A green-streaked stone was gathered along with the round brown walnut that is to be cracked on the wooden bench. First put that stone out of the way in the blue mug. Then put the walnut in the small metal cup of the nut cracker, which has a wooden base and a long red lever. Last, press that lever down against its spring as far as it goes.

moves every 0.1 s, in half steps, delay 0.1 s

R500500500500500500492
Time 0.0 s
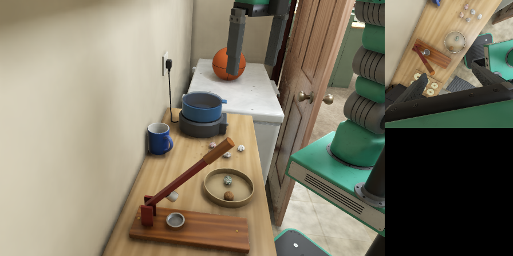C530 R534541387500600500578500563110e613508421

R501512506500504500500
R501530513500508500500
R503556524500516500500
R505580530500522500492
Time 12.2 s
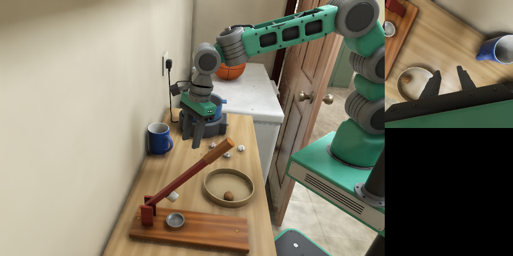C530 R508617424490599498434495575041e601516431

R554514447503460493500
R553516446503460493500
R552514444502460496500
R553514446502460496500
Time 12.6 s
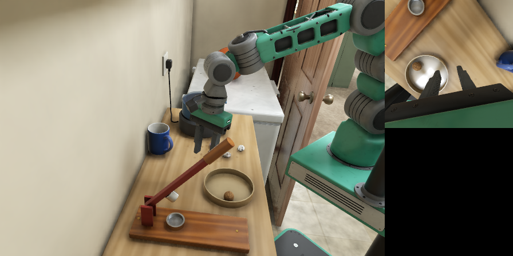C530 R517620414494600498418496557041e605514428

R552514444501462494500
R551514445503462493500
R551516445503460493500
R548514449502462496500
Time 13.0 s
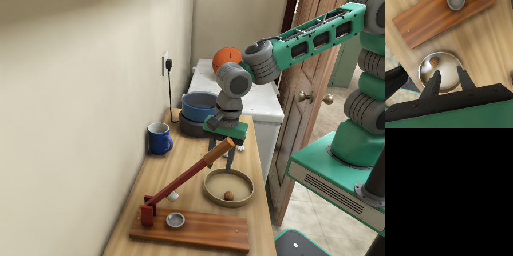C530 R528623403498600499405498531041e609512425

R537510461502470496500
R526506474501480497500
R513504487501490497500
hold
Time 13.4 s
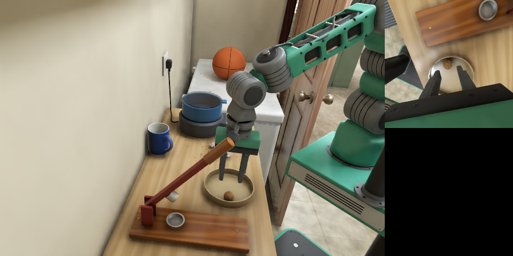C530 R535625396500600500401500513041e612512422

R500500500
hold
hold
R500522500
R500546500
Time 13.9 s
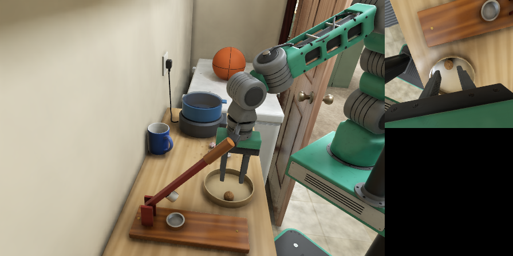C530 R535625395500600500401500512041e611512422

R503568501
R501574502
R501562502499498503500
R500542500
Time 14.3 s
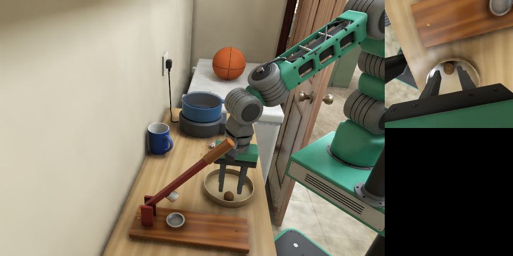C530 R535637395501600500401501512041e607515420

R502520499
hold
hold
R501500502500500500492
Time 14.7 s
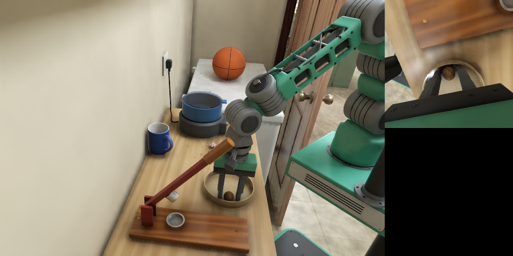C530 R535642395500600500401500511041e605517420

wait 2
R500498500
hold
R500500500500500500492
R500500500
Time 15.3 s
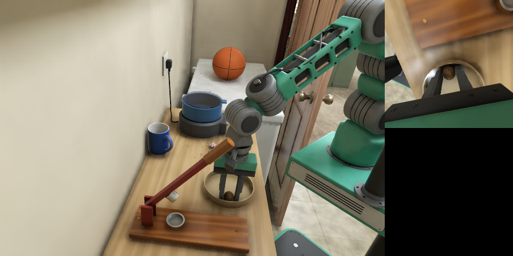C530 R535642396500600500401500511031e605517420

R500500500500500500492
hold
R500500500500500500492
R500498500
R500480500
R500458500
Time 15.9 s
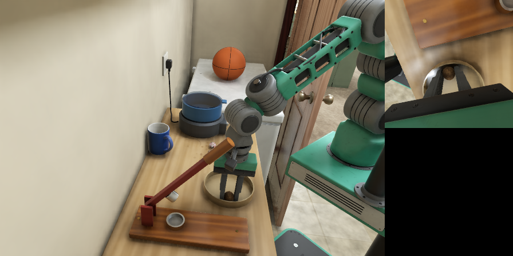C530 R535642395500600500401500511029e605516420

R500432496
R501420490
R502430485
R502450485
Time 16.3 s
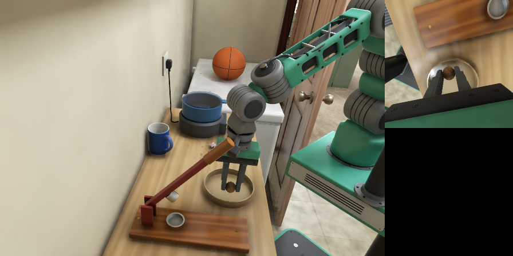C530 R535628394499600500401499511029e612512421

R500474488
hold
hold
hold
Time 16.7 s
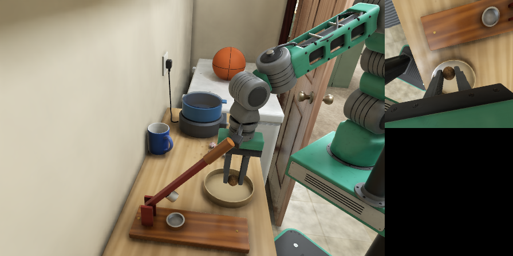C530 R535623392500600500401500511029e612512421

R495502496495506503500
R488502491489512505500
R482504486484520508500
R477504482479526511500
